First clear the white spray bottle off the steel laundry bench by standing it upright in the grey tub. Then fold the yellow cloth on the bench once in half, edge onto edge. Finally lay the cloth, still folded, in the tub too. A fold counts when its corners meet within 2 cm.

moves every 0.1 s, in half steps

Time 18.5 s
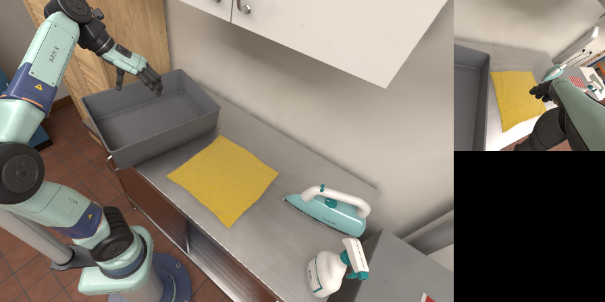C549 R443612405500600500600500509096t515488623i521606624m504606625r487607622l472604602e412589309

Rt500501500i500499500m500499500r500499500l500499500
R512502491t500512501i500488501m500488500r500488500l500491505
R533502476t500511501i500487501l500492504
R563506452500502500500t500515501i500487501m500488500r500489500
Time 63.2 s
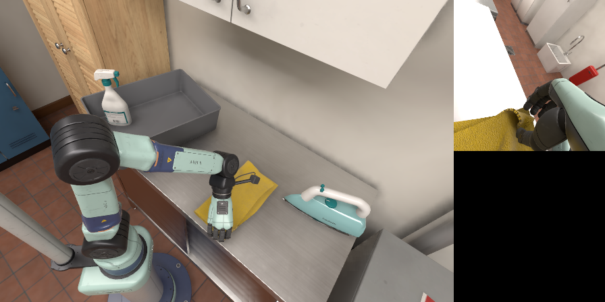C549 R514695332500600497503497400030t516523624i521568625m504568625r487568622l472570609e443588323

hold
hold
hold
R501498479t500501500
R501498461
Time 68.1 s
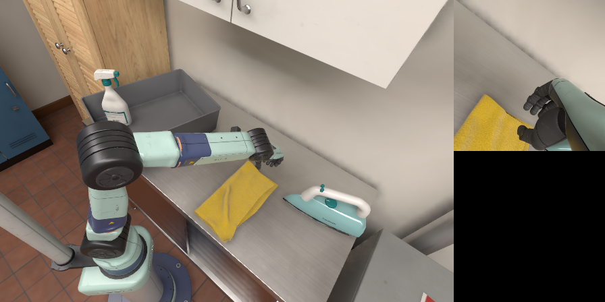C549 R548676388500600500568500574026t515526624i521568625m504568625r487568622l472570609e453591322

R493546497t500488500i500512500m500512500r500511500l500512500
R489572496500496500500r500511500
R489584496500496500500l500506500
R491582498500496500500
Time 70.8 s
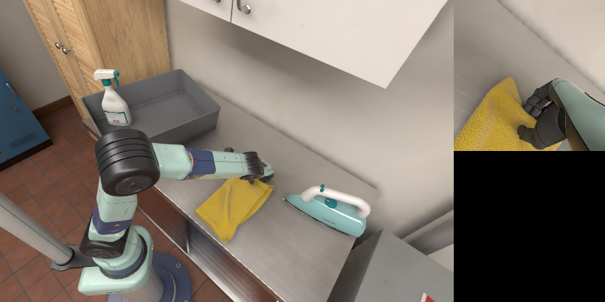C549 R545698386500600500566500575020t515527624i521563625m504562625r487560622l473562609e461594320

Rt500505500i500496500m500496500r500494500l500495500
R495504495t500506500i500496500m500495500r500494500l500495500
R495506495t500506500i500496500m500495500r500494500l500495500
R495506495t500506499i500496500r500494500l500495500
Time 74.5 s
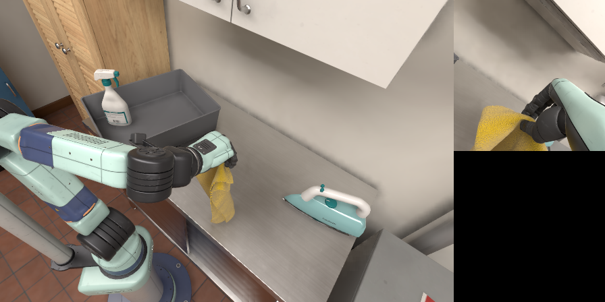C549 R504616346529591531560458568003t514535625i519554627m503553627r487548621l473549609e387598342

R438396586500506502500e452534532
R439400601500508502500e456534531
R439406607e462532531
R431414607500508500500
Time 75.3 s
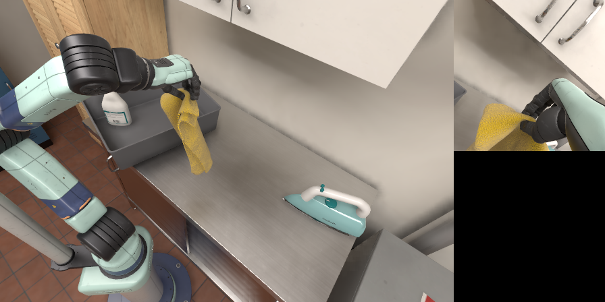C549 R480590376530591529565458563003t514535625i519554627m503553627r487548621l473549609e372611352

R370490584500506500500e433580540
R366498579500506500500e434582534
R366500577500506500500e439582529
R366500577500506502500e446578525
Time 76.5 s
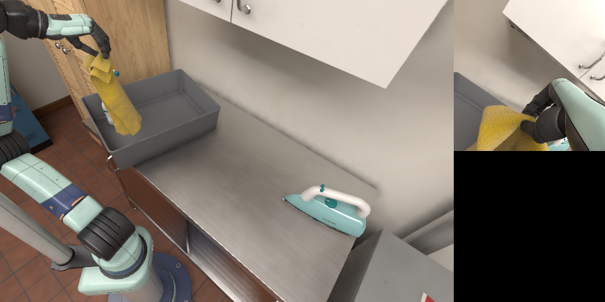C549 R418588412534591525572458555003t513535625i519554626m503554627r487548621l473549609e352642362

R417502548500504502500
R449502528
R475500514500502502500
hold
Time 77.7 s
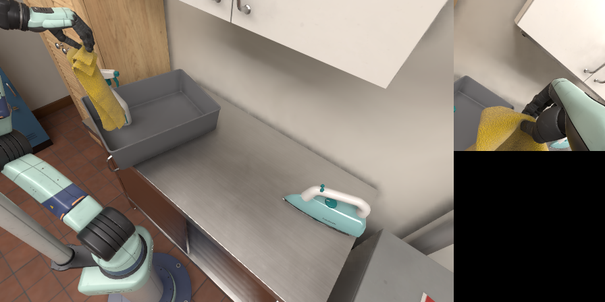C549 R407589418534591525573458554003t513535625i519554626m503554627r487548621l473549609e351644364

hold
hold
hold
hold
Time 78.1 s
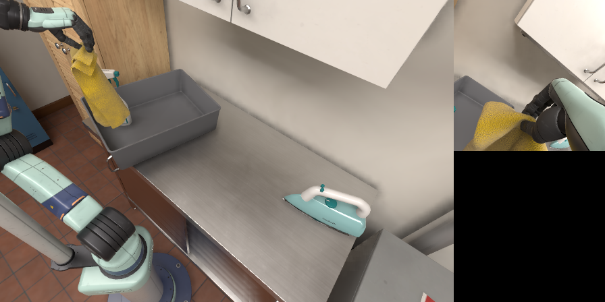C549 R407589418534591525573458554003t513535625i519554626m503554627r487548621l473549609e351644364

hold
hold
hold
hold
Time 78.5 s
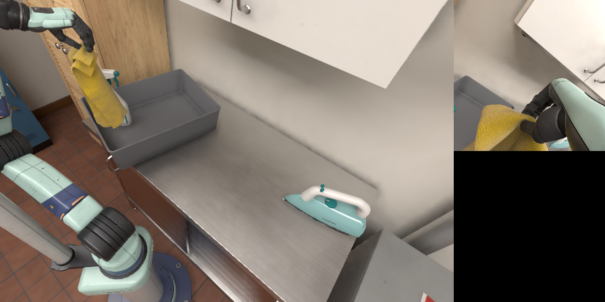C549 R407589418534591525573458554003t513535625i519554626m503554627r487548621l473549609e351644364

hold
hold
hold
hold
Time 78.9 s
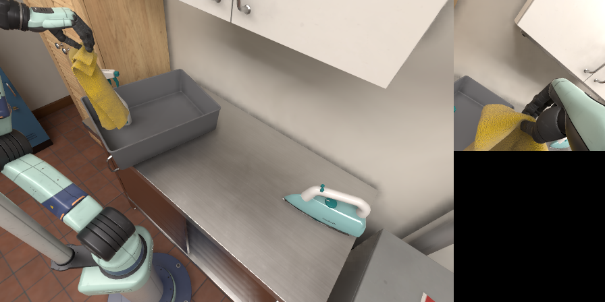C549 R407589418534591525573458554003t513535625i519554626m503554627r487548621l473549609e351644364

hold
hold
hold
hold
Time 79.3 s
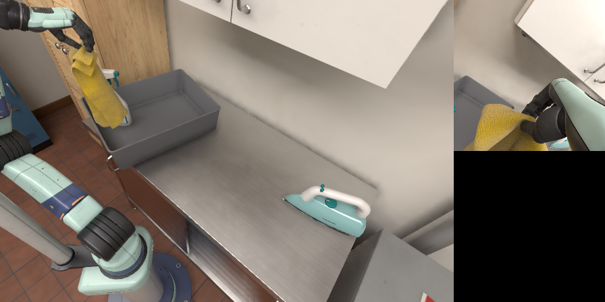C549 R407589418534591525573458554003t513535625i519554626m503554627r487548621l473549609e351644364

hold
hold
hold
hold
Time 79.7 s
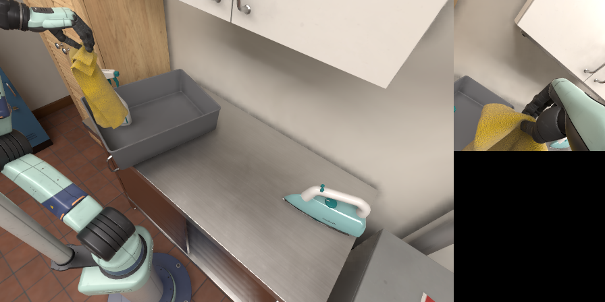C549 R407589418534591525573458554003t513535625i519554626m503554627r487548621l473549609e351644364

hold
hold
hold
hold
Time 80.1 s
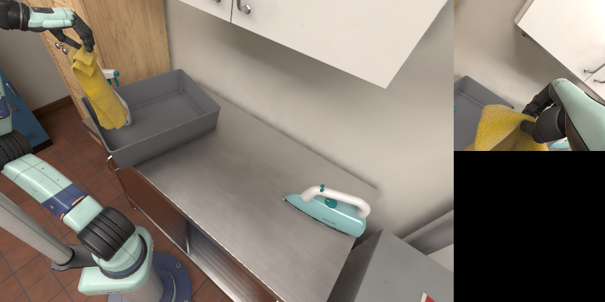C549 R407589418534591525573458554003t513535625i519554626m503554627r487548621l473549609e351644364

hold
hold
hold
hold
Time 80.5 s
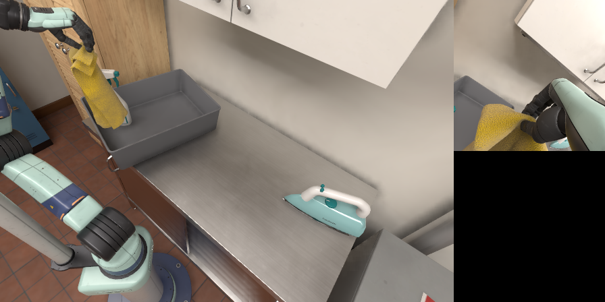C549 R407589418534591525573458554003t513535625i519554626m503554627r487548621l473549609e351644364

hold
hold
hold
hold
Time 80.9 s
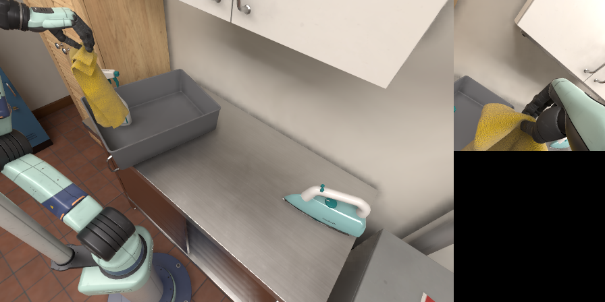C549 R407589418534591525573458554003t513535625i519554626m503554627r487548621l473549609e351644364

hold
hold
hold
hold
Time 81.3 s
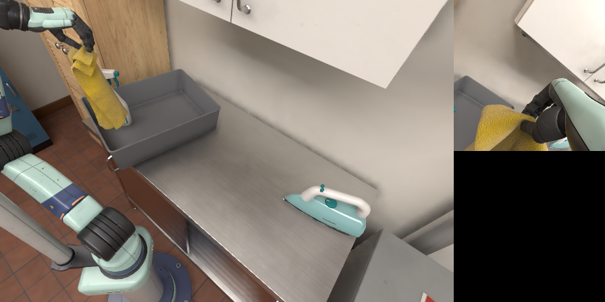C549 R407589418534591525573458554003t513535625i519554626m503554627r487548621l473549609e351644364

hold
hold
hold
hold
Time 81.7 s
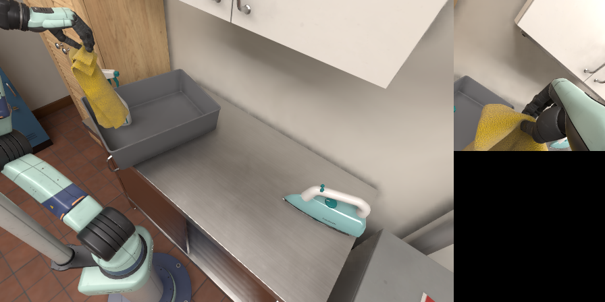C549 R407589418534591525573458554003t513535625i519554626m503554627r487548621l473549609e351644364

hold
hold
hold
hold
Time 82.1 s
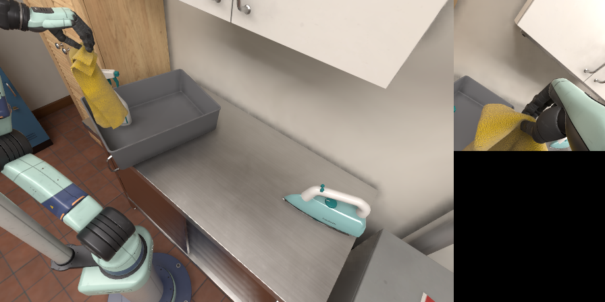C549 R407589418534591525573458554003t513535625i519554626m503554627r487548621l473549609e351644364

hold
hold
hold
hold
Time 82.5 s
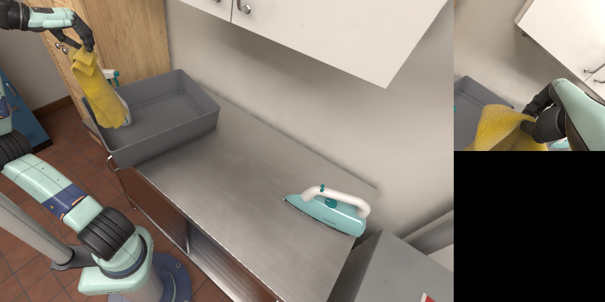C549 R407589418534591525573458554003t513535625i519554626m503554627r487548621l473549609e351644364

hold
hold
hold
R502524501
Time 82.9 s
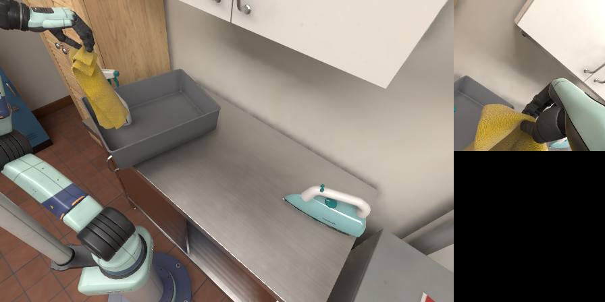C549 R407589418534591525573458554003t513535625i519554626m503554627r487548621l473549609e351644364

R505552503500498500500e469536474
R508588506e456564469
R510612506500496500500e448580463
R512626509500496500500e447584449
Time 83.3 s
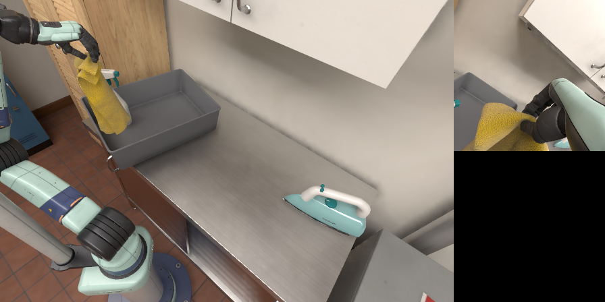C549 R408599419533591525572458555003t513535625i519554626m503554627r487548621l473549609e346651360

R514630509500496500500e449580440
R519626512498496500500
R524618517498496500500
R537610524496496501500
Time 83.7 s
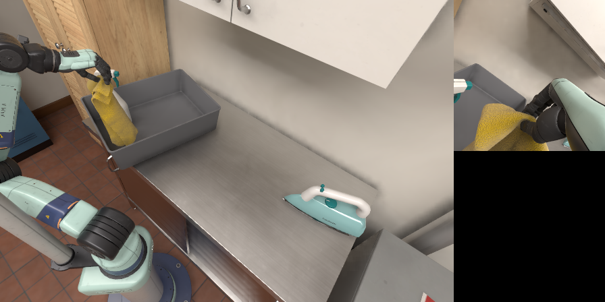C549 R411619421532591526571459557003t513535625i519554627m503554627r487548621l473549609e339663352

R545600533497494503500
R557590540497494503500e497522503
R566580546497494505500e500496500
R573574551e504478499
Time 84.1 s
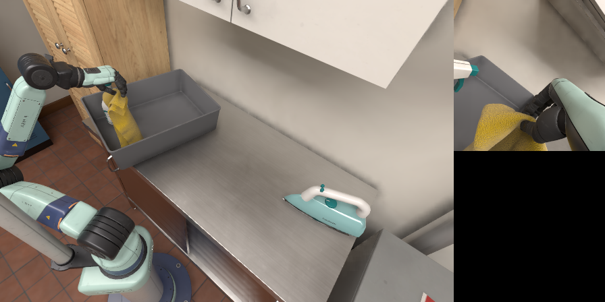C549 R419634427530592525570461560003t513535625i519554626m503553627r487548621l473549609e338668352

R576570554497496505500e507458494
R576570554497496503500e509448496
R576568554497494503500e515432492
R576568554499494502500e521418491
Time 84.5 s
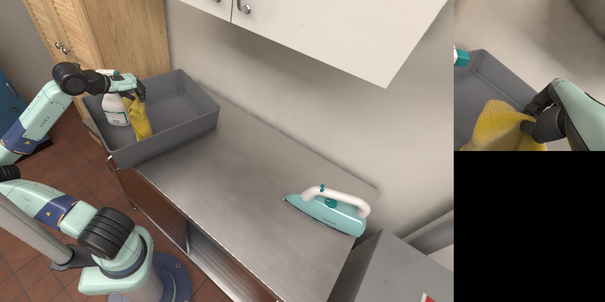C549 R430645435527593524569464562003t513535625i519554626m503553627r487548621l473549609e339660351

R575568556499494502500e527408494
R574570554499494502500e533418511
R572570555497496503500e536438533
R572570553497498505500e539460552
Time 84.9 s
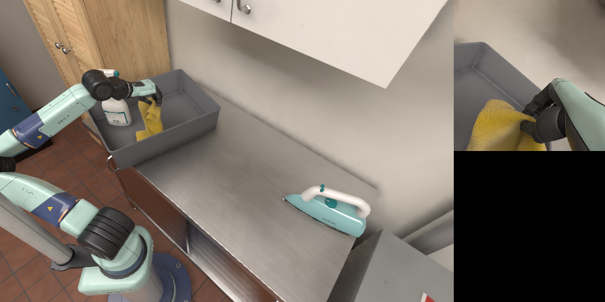C549 R442656444525594523568466565003t514535625i519554626m503553627r487548621l473549609e344648352

R570568551496502507500
R567566548494504510500
R565566548494506510500
R564568547492506510500
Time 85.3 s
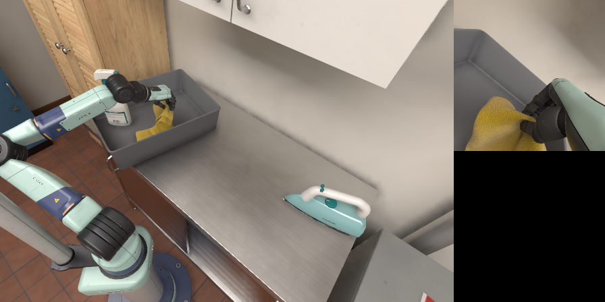C549 R452666451521596520570471565003t514535625i519554626m503553627r487548621l473549609e351644363

R565568548492506508500e549500577
R564568547492506508500e553506576
R564568547492506508500e553510576
R564570547494506510500e557512575
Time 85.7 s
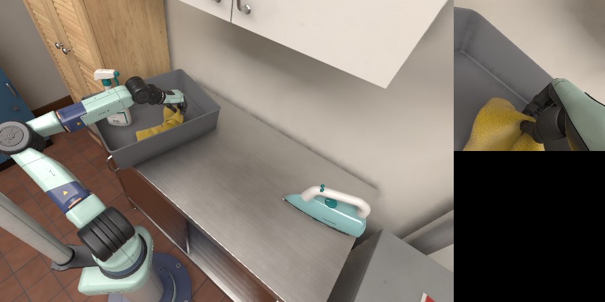C549 R462677459517597515573477564003t514535625i519553626m503553627r487547621l473549609e359644375

R564568545494506510500
R559566542494506510500
R552560537494506508500
R542556531496504507500
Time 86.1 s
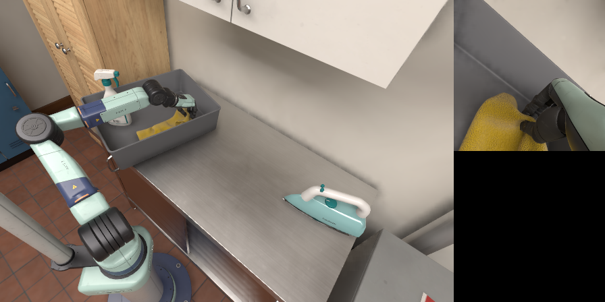C549 R471688465513599510576483563003t513535625i519553626m503553626r487548621l473549609e367646385

R533548525495504505500
R522534515
hold
hold
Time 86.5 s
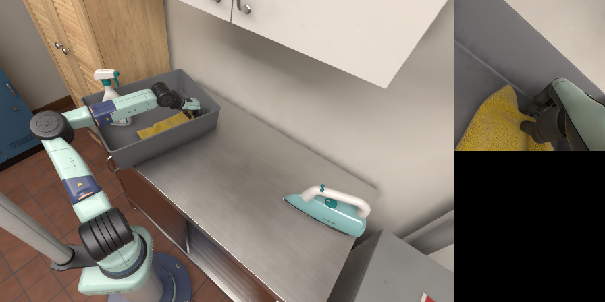C549 R475694468511599508578486562003t513535625i519553626m503553626r487548621l473549609e372648390

hold
hold
R500500500500492500500
R500498498499482502500
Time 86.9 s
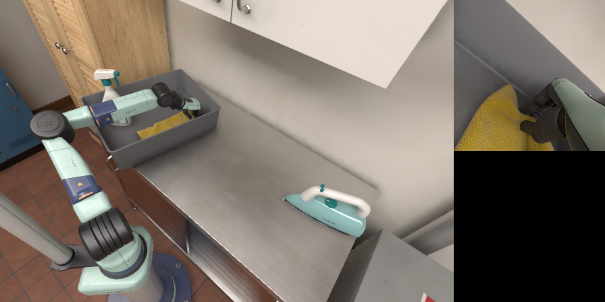C549 R476694468511599508577486563003t513535625i519553626m503553626r487548621l473549609e372648390

R500494498499470502500
R498492499497462503500e534432486
R498492499497456503500e541426484
R498494499497452503500e548426485
